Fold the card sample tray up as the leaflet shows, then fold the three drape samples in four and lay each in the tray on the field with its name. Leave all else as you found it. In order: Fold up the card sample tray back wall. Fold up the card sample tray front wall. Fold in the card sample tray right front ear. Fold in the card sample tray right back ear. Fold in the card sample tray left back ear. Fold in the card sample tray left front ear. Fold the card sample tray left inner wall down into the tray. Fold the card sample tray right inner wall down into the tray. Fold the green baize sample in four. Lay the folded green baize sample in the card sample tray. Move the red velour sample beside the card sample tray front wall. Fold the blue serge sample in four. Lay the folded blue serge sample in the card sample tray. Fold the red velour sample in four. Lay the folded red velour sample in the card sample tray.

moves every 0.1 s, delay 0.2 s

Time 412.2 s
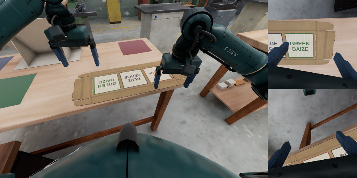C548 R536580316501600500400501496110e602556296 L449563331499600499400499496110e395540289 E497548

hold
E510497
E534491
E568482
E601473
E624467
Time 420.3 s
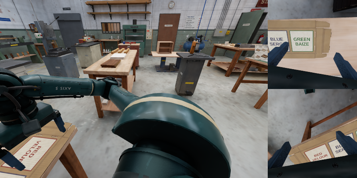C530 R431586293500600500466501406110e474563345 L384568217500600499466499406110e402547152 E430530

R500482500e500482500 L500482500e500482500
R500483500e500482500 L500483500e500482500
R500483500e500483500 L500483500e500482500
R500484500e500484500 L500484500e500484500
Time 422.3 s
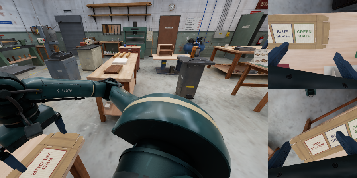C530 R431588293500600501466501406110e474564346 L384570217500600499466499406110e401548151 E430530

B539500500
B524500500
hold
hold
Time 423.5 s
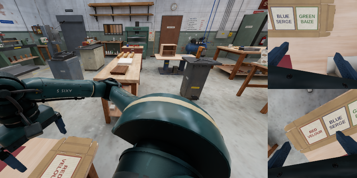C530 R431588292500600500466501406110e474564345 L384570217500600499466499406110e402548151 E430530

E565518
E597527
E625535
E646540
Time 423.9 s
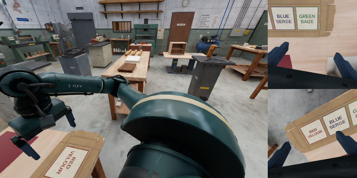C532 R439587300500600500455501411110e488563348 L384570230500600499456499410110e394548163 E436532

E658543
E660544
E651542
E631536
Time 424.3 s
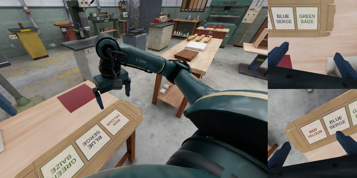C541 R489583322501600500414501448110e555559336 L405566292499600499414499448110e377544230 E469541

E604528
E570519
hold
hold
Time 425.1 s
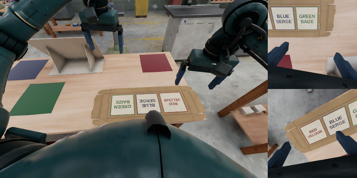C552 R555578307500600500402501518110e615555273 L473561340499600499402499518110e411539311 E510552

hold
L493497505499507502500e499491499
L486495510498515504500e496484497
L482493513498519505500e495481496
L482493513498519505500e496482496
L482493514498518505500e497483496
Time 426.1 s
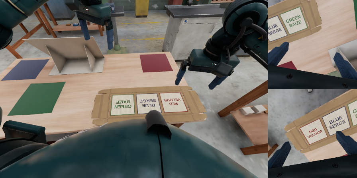C552 R555578307500600500402501518110e615555273 L463557347488599497415491552110e409529309 E510552

L483492513498519505500e501487497
L483493513498519505500e502488498
L484493513499518505500e502488498
L484494514499518505500e501489497
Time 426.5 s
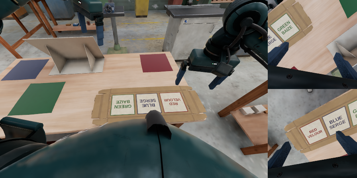C552 R555578307501600500402501518110e615555273 L456554353481598498433488573110e410522308 E510552

L483494514498518505500e501488496
L482493514498519505500e501487496
L482491514498519505500e501486495
L484492514498518505500e502487496
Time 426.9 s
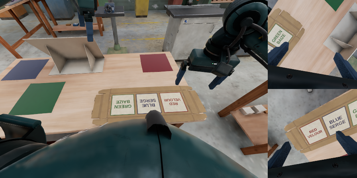C552 R555578307501600500402501518110e615554273 L449552359474596501455487588110e410518307 E510552

L484493514498518505500e502487496
L484493514498518505500e502487495
L483492515498519505500e502488495
L484492515498519505500e501492497
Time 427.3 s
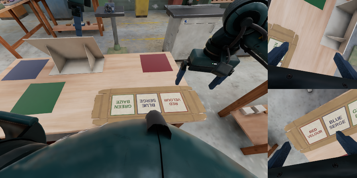C552 R555578307500600500402501518110e615555273 L442549364468595506481487597110e411512305 E510552

L484493515498519505500e499496497
L484494515498518505500
L484494515499518505500
L484493515499518505500
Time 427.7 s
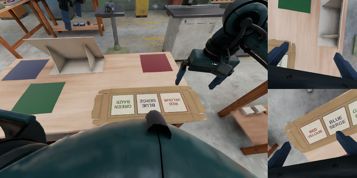C552 R555578307500600500402501518110e615555273 L435546370464592512509491599110e411509304 E510552

L484493514498519505500
L484493515498519505500
L484493515498518505500
L484493515498518505500
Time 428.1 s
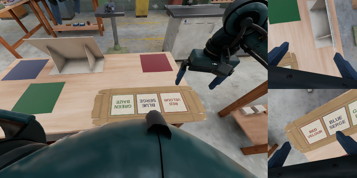C552 R555578307501600500402501518110e615555273 L428543376462590520536495593110e411509303 E510552

L484494515498518505500
L484494514498519505500
L484493514498519505500
L484493514498518505500
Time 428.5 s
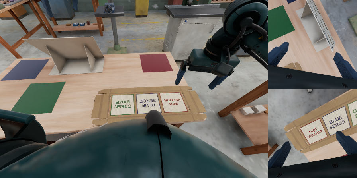C552 R555578307500600500402501518110e615555273 L421540382462588527559501581110e410509303 E510552

L485493515499518505500e498498498
L485493515499519505500e498498498
L484492515498519505500
L484493514498518505500
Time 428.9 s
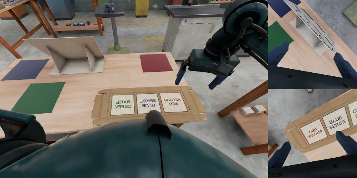C552 R555578307500600500402501518110e615555273 L415538388464587534578508562110e409509302 E510552

L485494514498518505500
L484493514498519505500
L485493514498518505500
L486494515498518505500
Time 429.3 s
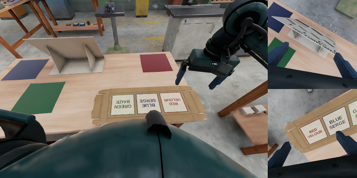C552 R555578307500600500402501518110e615555273 L408534394468585541591516539110e409510303 E510552

L487495514499517505500e509495503
L492496509500511503500e507493500
hold
hold
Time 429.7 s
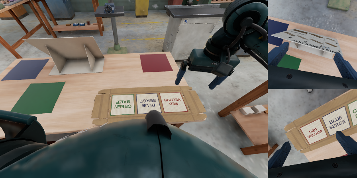C552 R555578307501600500402501518110e615555273 L402532400474585546596523513110e412510305 E510552

hold
hold
hold
R496508502498505502460e501499499 L513514493499494498470
R492517505496510504460e501498499 L527529485498488496500
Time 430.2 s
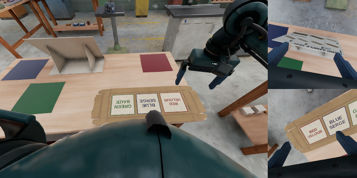C552 R555578307501600500402501518110e615554273 L401531400474584547597524510110e413509304 E510552

R490521506495513505460e503496498 L535536481498485495500
R490521506496513506462e502497498 L537536481498485494500
R491520506496513506500e503499497 L537535481497485494500
R491520506495512505500e501500499 L537536481497484494500
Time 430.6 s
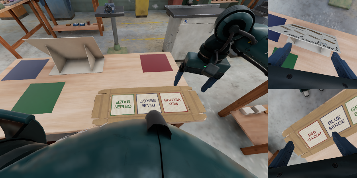C552 R552584308496600495404497529089e615554273 L410541396472586542595520523092e409509302 E510552

R490520506495512505500e498505501 L535537481498484494500
R489520506496513505500e498509500 L533538482498485494500
R489521506496513505500 L533539482498485494500
R491520506496512505500 L535537482498485494500
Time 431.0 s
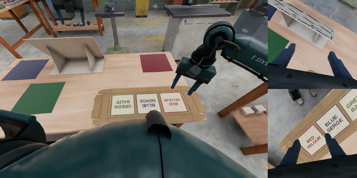C552 R548592311487599490412493546060e615554273 L425556388471590533589513543080e409512303 E510552

R491521506496512506500 L536536481497485494500
R491520507496513506500 L535534481497485494500
R490519507495513505500 L536534482498485494500
R489519506495512505500 L536534483498485494500e516509510
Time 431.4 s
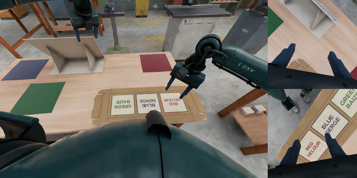C552 R544601313477597487422490562060e614559273 L440571380472593524579508561080e412516307 E510552

R489520506496512505500 L537535483498485494500e518509510
R490520507496513505500 L536534483498484494500
R490519507496513506500 L536535481498484494500
R490519508496513506500 L535535481498485494500
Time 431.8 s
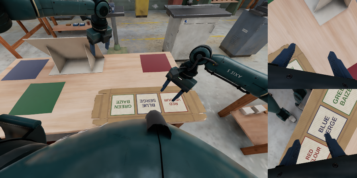C552 R539609316468594485436490576060e612565272 L455586373475596516564504577080e418520311 E510552

R490519507496512505500 L536535482498485495500
R490518506495512505500 L537536483498485494500e520516508
R490518507495513505500 L537536482498485494500
R491519508496513505500 L536535481498485494500
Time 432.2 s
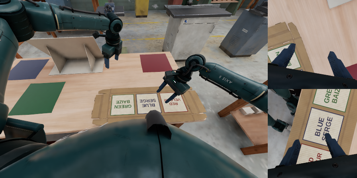C552 R535617319458590486452491587060e610570272 L470600366480598508545502589080e425527315 E510552

R491519508496513505500 L537535481498485494500
R491519508496512506500 L536535484498485494500
R490519508496512506500 L537535483498485494500e524521504
R491519509496513505500 L538534483498485494500e525521502
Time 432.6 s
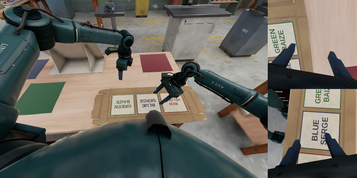C552 R531625323449586489469494595060e608575271 L485615359487599502524501597080e434535318 E510552

R492519509495513505500 L538534482498485495500e524523500
R492518508496512505500 L534532483498486495500e521523499
R495512505498507503500 L522520490499491496500
R498504502499503501500 L508507497
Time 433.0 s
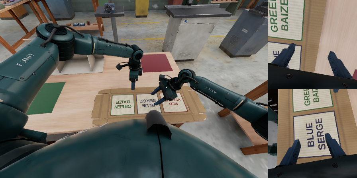C552 R527633326441581493487499599060e605581269 L501630352495600497503504600080e444545319 E510552

L501500500
hold
hold
R500503499
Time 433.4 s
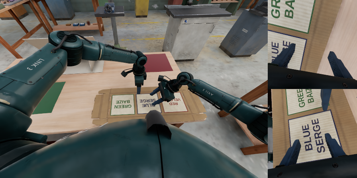C552 R526636328438579495494501600060e604583269 L507635349499600496494504600080e447548319 E510552

R499505499
R499506499
R499506500
R499506500
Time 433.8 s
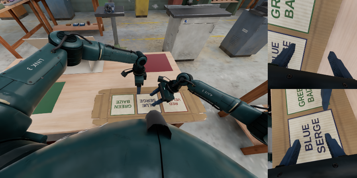C552 R526637328438579495494501600060e604583269 L507635349499600496495504600080e447548319 E510552

R499506499
R500506499
R500506500
R500506500501500500500
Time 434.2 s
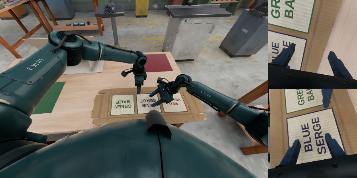C552 R525639327438579495494501600060e603584269 L507635349499600496495504600080e447548319 E510552

R500505500
R500503500
R500502500
R499503500
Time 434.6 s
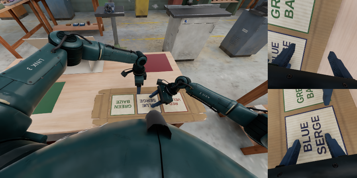C552 R525642327438579496494500600060e603585268 L507635349499600496495504600080e447548319 E510552

R499503500
R500503500
R500502500
R500503499
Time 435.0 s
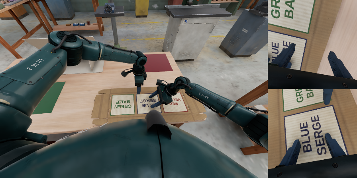C552 R525643327438579496494500600060e602585268 L507635349499600496495504600080e447548319 E510552

R500503499
R500500500
hold
hold
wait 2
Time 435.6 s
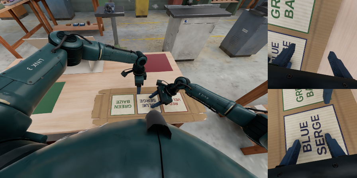C552 R525643327438579496494501600060e602585268 L507635349499600496495504600080e447548319 E510552

hold
R500501499
R500503499
R500506499
R500509499
R500510499
R500511499
hold
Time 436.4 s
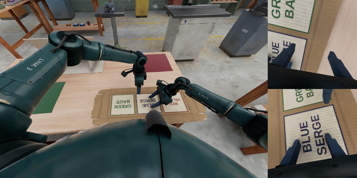C552 R525643328438578496494501600060e602586269 L507635349499600496495504600080e447548319 E510552

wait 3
L500501501
L500503501
L501506501
L501507501
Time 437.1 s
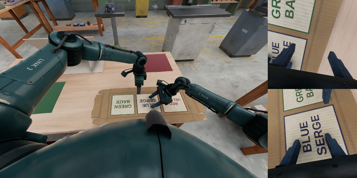C552 R525643328438578496494501600060e602586269 L507635349499600496495504600080e447548319 E510552

L501506501
L501506502
L501507501
L501507501
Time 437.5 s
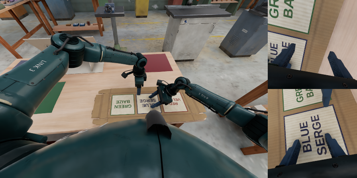C552 R525643328438578496494501600060e602586269 L507637349499600496495504600080e448550319 E510552

L501506501
L501506501
L501506501500499500500
L501507501
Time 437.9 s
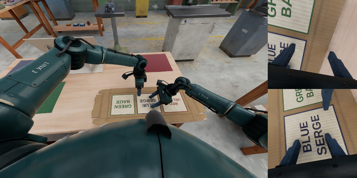C552 R525643328438578496494501600060e602586269 L508640349499600496495504600080e449552319 E510552

L500506501
L500504501
L500502501
L500503501
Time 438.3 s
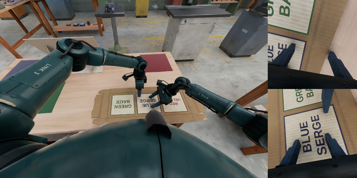C552 R525643328437578496494501600060e602586269 L508642349499600496494504600080e450553318 E510552

L500503501
L500503501
L500502501
L500502501
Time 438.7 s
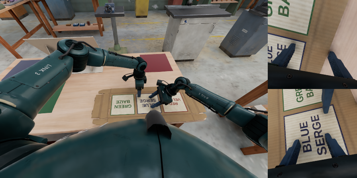C552 R525643328438578496494501600060e602586269 L508643349499600496494504600080e450554318 E510552

L500502501
L500503501
hold
L500502501
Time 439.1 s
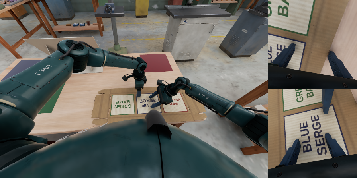C552 R525643328438578496494501600060e602586269 L508643349499600496494504600080e450554318 E510552

L500502501
L500503500
L500504500
L500501501
hold
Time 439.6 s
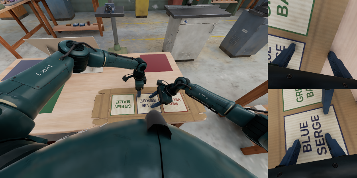C552 R525643328438578496494501600060e602586269 L508644350499600496494504600080e450555318 E510552

hold
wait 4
L500501500
hold
L500501499
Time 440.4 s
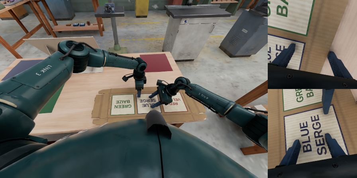C552 R525643328438578496494501600060e602586269 L508644350499600496494504600080e450555318 E510552

hold
L500501499
hold
L500501499
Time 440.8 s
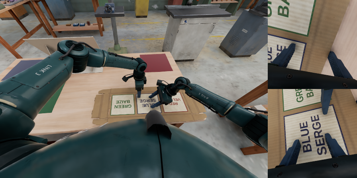C552 R525643328438578496494501600060e602586269 L508644349499600496494504600080e450554318 E510552

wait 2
L500501499
L500501498
hold
L500501497
hold
L500501501500500500500
hold
